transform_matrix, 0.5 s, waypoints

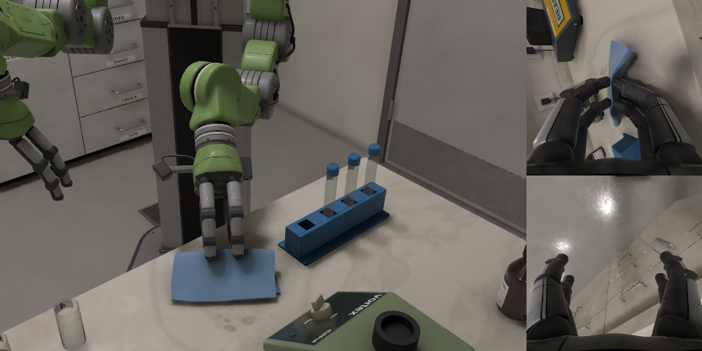R 615 -160 957, 0 0 -100, 0 100 0, 126, tips 18 -74 147, 18 74 147, -18 74 147, -18 -74 147. L 729 181 946, 79 17 -59, -57 -13 -81, 1, tips 18 5 147, 18 -12 148, -18 -11 147, -18 7 147. Camera 1302 267 1437, -84 -5 -54, -8 100 2
right matrix: -1.000 0.000 -0.002 0.615 0.000 1.000 0.000 -0.160 0.002 0.000 -1.000 0.957; gripper: 0.126; thumb: 0.018 -0.074 0.147; index: 0.018 0.074 0.147; middle: -0.018 0.074 0.147; ring: -0.018 -0.074 0.147
left matrix: 0.213 -0.572 0.792 0.729 -0.977 -0.126 0.172 0.181 0.001 -0.810 -0.586 0.946; gripper: 0.001; thumb: 0.018 0.005 0.147; index: 0.018 -0.012 0.148; middle: -0.018 -0.011 0.147; ring: -0.018 0.007 0.147

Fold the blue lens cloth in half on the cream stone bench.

right matrix: -1.000 0.000 -0.001 0.615 0.000 1.000 0.000 -0.160 0.001 0.000 -1.000 0.957
left matrix: 0.213 -0.548 0.809 0.724 -0.977 -0.120 0.175 0.180 0.001 -0.828 -0.561 0.942; gripper: 0.000; thumb: 0.019 -0.010 0.139; index: 0.018 0.012 0.136; middle: -0.018 0.012 0.136; ring: -0.018 -0.015 0.136
